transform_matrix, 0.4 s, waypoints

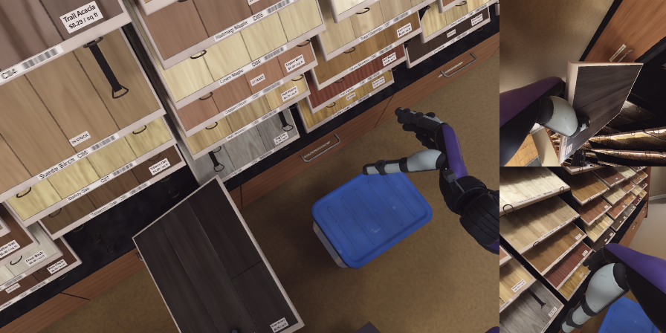R 755 -446 797, 71 37 -59, 41 -91 -8, 168, tips 26 -18 216, 37 182 218, 7 183 219, -22 184 213, -49 181 180. L 566 159 480, 65 -49 58, -44 38 81, 12, tips 30 -78 213, 37 -122 218, 6 -111 222, -22 -110 212, -48 -143 191. Camera 533 125 1899, 30 -19 -93, -53 -85 0
right matrix: 0.571 0.407 0.713 0.755 0.181 -0.909 0.374 -0.446 0.800 -0.085 -0.593 0.797; gripper: 0.168; thumb: 0.026 -0.018 0.216; index: 0.037 0.182 0.218; middle: 0.007 0.183 0.219; ring: -0.022 0.184 0.213; little: -0.049 0.181 0.180
left matrix: 0.622 -0.443 0.646 0.566 0.783 0.378 -0.495 0.159 -0.025 0.813 0.582 0.480; gripper: 0.012; thumb: 0.030 -0.078 0.213; index: 0.037 -0.122 0.218; middle: 0.006 -0.111 0.222; ring: -0.022 -0.110 0.212; little: -0.048 -0.143 0.191

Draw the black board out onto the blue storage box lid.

right matrix: 0.572 0.407 0.712 0.754 0.181 -0.909 0.375 -0.446 0.800 -0.085 -0.594 0.796
left matrix: 0.804 -0.340 0.488 0.566 0.595 0.462 -0.658 0.086 -0.002 0.819 0.574 0.461; gripper: 0.000; thumb: 0.029 -0.094 0.206; index: 0.036 -0.113 0.217; middle: 0.007 -0.094 0.216; ring: -0.022 -0.109 0.212; little: -0.048 -0.142 0.191
